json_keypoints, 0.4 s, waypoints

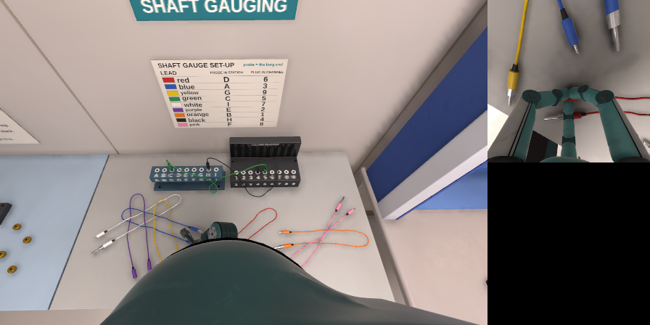R 285 77 874, 0 1 -100, 11 -99 -1, 5, tips 0 -7 148, 7 4 148, -15 9 151. Base. Camera 99 -14 1728, 55 -11 -83, -20 -98 0
{"arm": {"points": [285.3, 76.0, 993.9, 283.3, 89.3, 874.0, 286.1, 64.0, 873.8], "thumb": [0.0, -7.0, 147.6], "index": [7.2, 4.2, 148.3], "middle": [-15.4, 8.9, 151.2]}, "base": [0.0, 0.0, 0.000]}

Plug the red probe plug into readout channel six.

{"arm": {"points": [289.1, 77.2, 1011.4, 286.9, 91.4, 891.5, 289.8, 64.1, 891.3], "thumb": [0.0, 6.2, 139.4], "index": [-12.9, -7.5, 132.3], "middle": [12.6, -7.1, 132.0]}, "base": [0.1, 0.0, 0.000]}
